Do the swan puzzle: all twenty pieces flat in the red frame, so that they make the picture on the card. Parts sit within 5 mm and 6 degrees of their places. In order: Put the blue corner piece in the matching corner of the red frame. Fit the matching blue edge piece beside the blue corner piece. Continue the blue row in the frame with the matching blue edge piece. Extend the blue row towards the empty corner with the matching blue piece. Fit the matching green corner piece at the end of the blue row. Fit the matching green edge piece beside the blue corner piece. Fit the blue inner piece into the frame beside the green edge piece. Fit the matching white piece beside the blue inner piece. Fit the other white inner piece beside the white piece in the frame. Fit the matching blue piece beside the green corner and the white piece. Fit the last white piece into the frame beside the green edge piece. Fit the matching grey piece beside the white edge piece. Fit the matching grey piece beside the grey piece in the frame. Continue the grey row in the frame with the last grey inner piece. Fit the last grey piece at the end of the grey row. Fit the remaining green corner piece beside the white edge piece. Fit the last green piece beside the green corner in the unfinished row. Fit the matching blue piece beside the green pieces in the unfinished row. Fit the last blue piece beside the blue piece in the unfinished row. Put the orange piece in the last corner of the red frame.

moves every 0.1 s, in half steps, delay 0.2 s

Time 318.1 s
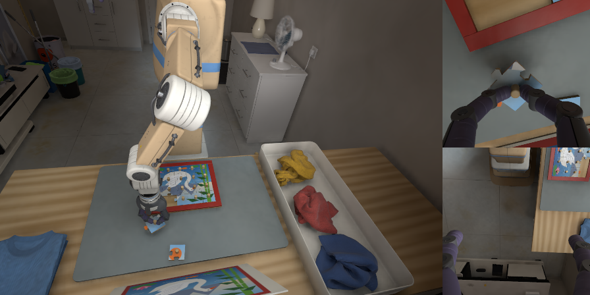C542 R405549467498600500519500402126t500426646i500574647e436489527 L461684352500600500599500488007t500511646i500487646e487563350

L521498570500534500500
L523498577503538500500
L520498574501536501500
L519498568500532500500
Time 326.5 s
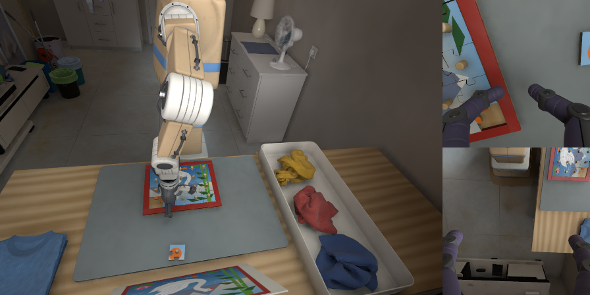C542 R405549467498600500519500402126t500426646i500574647e436489527 L475685362501600497488497401028t500523646i500478646e489561350

L506498481500538500500
L507498480499540499500
L509496481499538499500
L506496481500538500500
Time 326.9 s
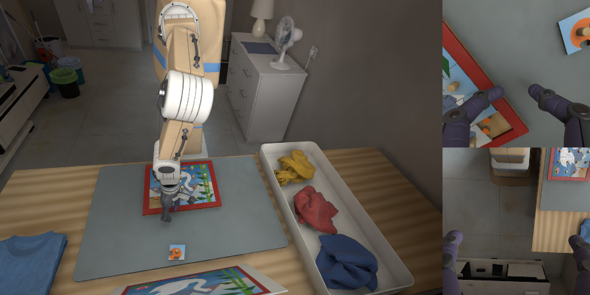C542 R405549467498600500519500402126t500426646i500574647e436489527 L476685358501600497464498407028t500523646i500478646e489560350

L506496481500538500500
L508496483500538500500
L508496483500538500500
L509498481500538500500
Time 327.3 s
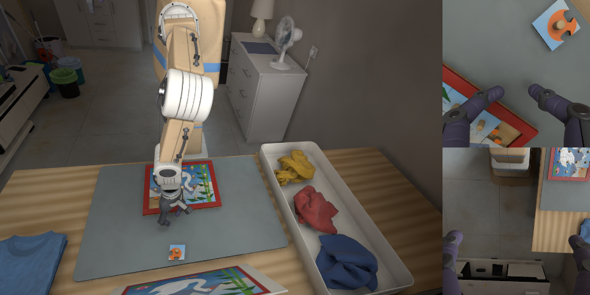C542 R405549467498600500519500402126t500426646i500574647e436489527 L477685353500600497437498422028t500523646i500478646e489559350

L509498481500538500500
L507496480500538500500
L506496481500538500500
L508498483500538500500
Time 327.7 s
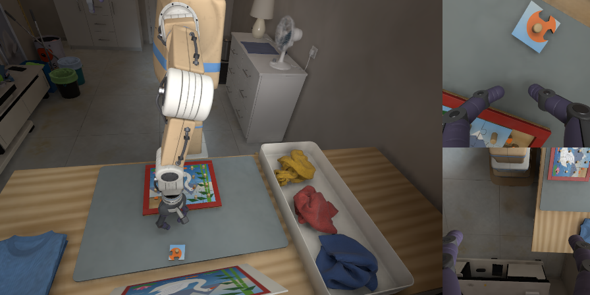C542 R405549467498600500519500402126t500426646i500574647e436489527 L478685348500600498418498443028t500523646i500478646e489558350

L509498481500538500500
L509496481500538500500
L506496481500538500500
L506498481499538499500
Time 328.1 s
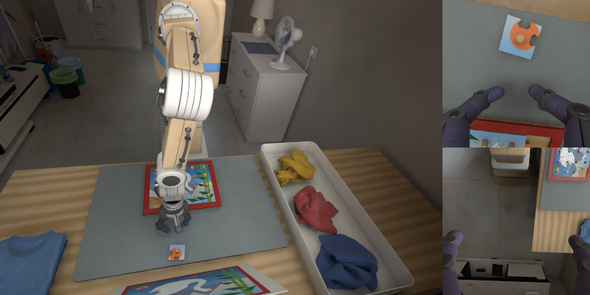C542 R405549467498600500519500402126t500426646i500574647e436489527 L480685343499600498405499468028t500523646i500478646e489558350

L507498480499538499500
L508496483500538500500
L508496483500538500500
L509496481500538500500
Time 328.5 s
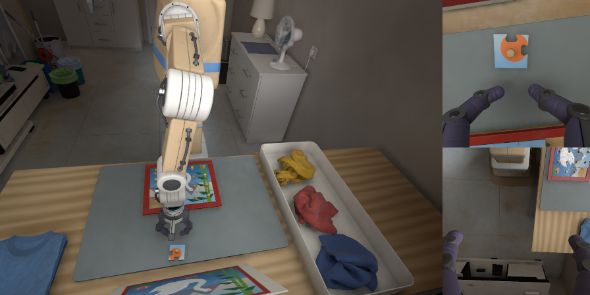C542 R405549467498600500519500402126t500426646i500574647e436489527 L481685338499600498400499496028t500523646i500478646e489559350

L507496480500538500500
L507496480500538500500
L506496481500538500500
L508496483500538500500
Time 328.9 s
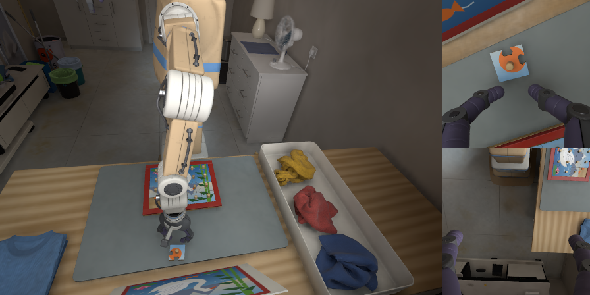C542 R405549467498600500519500402126t500426646i500574647e436489527 L482685334499600499403499524028t500523646i500478646e489559350

L506496484500534500500
L506498487499528499500
L505500491499520499500
L503504497500514500500
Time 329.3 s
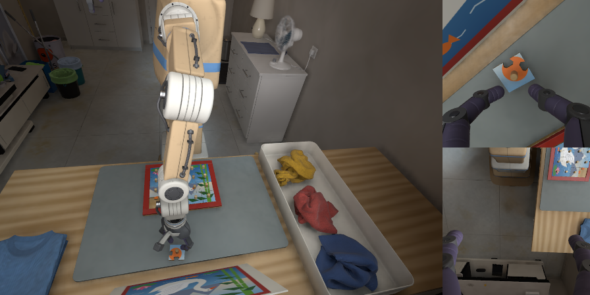C542 R405549467498600500519500402126t500426646i500574647e436489527 L483685330499600499412500547028t500523646i500478646e490561350

L500510500
L501514501
L501518501
L502520504
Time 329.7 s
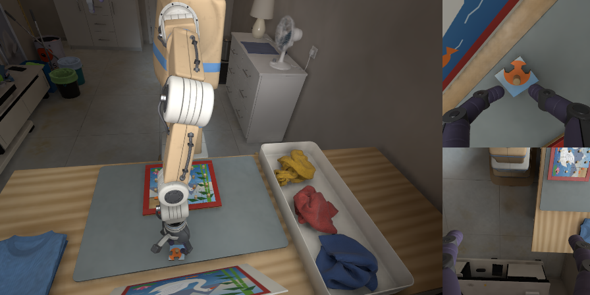C542 R405549467498600500519500402126t500426646i500574647e436489527 L483688329499600500415500553028t500523646i500478646e490564351

L503520503
L503518503
L500512503
L499506501
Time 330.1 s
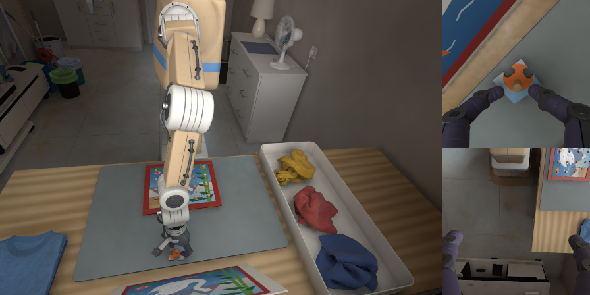C542 R405549467498600500519500402126t500426646i500574647e436489527 L483693329499600500415500552028t500523646i500478646e490569352

hold
hold
hold
L503498503
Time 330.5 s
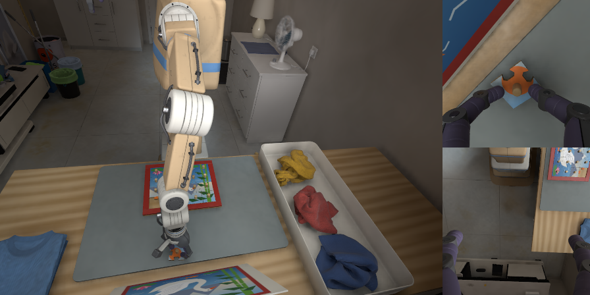C542 R405549467498600500519500402126t500426646i500574647e436489527 L483694329499600499415500552028t500523646i500478646e490570352

L503500503t500495500i500504501
L502500504
L500498503t500494500i500505500
Lt500495500i500506500
Lt500495500i500506500
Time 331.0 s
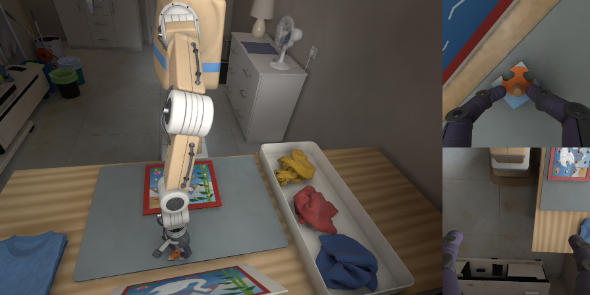C542 R405549467498600500519500402126t500426646i500574647e436489527 L483695329499600499415500552020t500518646i500481647e490571352

Lt500495500i500505500
Lt500499500i500506500
Li500506500
Lt500497499i500503499
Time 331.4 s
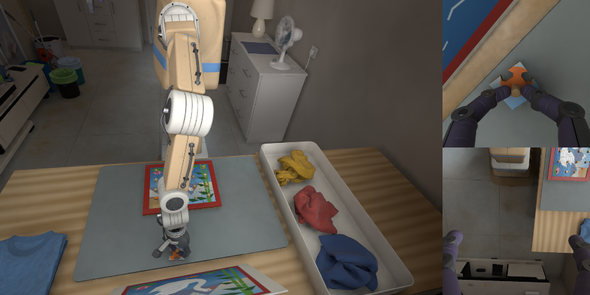C542 R405549467498600500519500402126t500426646i500574647e436489527 L483694329499600499415500552010t500515647i500488647e490571352

Lt500492497i500506497
Lt500489496i500510495
Lt500489496i500512494
Li500513494
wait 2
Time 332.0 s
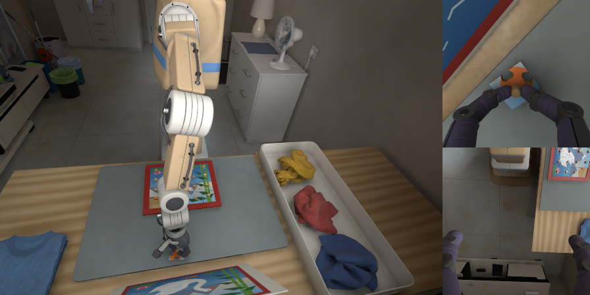C542 R405549467498600500519500402126t500426646i500574647e436489527 L483695329499600499415500552007t500511646i500488647e490571352

L503486503
L502474504
L501460501
L501454501
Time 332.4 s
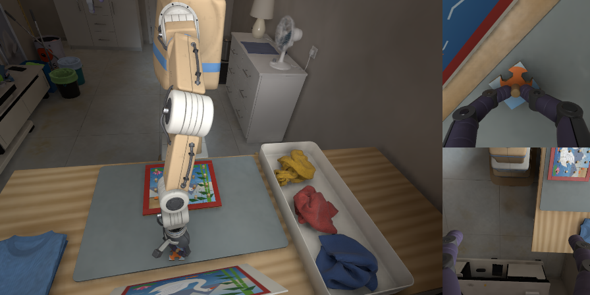C542 R405549467498600500519500402126t500426646i500574647e436489527 L483693329499600499415500552007t500511646i500488647e490569352

L500458503500496500500
L499468507501492499500
L495480512501482499500
L494490516500474500500
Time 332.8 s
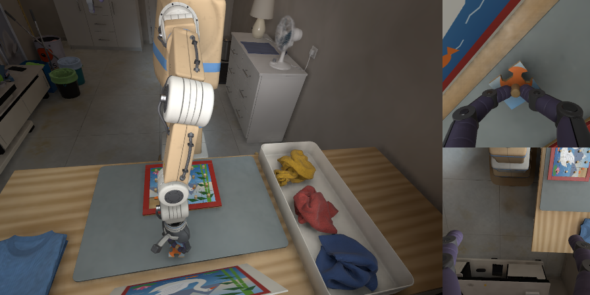C542 R405549467498600500519500402126t500426646i500574647e436489527 L483686329499600499414500551007t500511646i500488647e489560350

L492496517500468500500
L493498520500462500500
L490496520500460500500
L490496523500460500500
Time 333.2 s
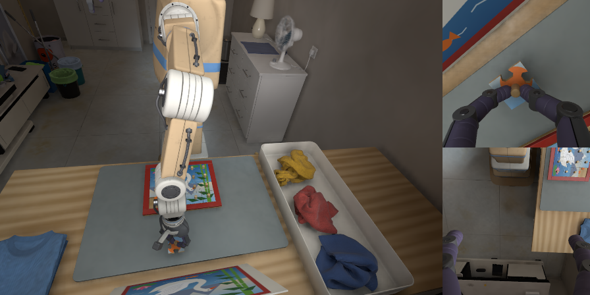C542 R405549467498600500519500402126t500426646i500574647e436489527 L481684332500600499406500533007t500511646i500488647e489559350

L490496523500462500500
L491498522500462500500
L491498522500462500500
L491496522500462500500
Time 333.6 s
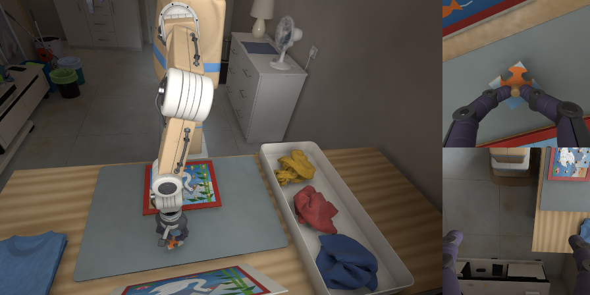C542 R405549467498600500519500402126t500426646i500574647e436489527 L479684336500600499400500505007t500511646i500488647e489559350

L491496522499460501500
L490496520499460501500
L491496522500460500500
L491496522500462500500
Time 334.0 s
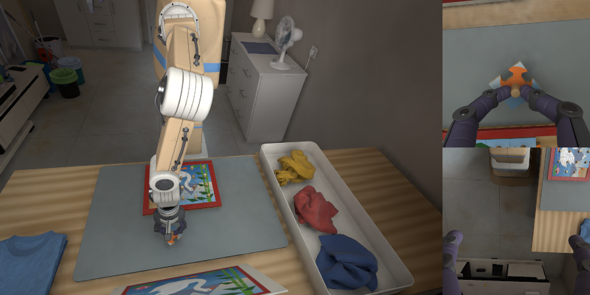C542 R405549467498600500519500402126t500426646i500574647e436489527 L477684340500600499403500476007t500511646i500488647e489558350

L491498522500462500500
L490498523501460501500
L490496520500462500500
L490496520500462500500
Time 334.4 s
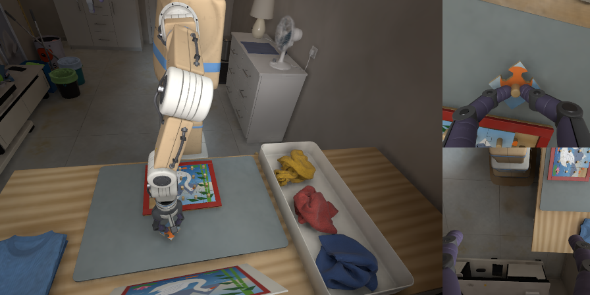C542 R405549467498600500519500402126t500426646i500574647e436489527 L475684345501600499414500449007t500511646i500488647e489559350

L490496523500462500500
L491498522500462500500
L491498522500460500500
L493496520500460500500
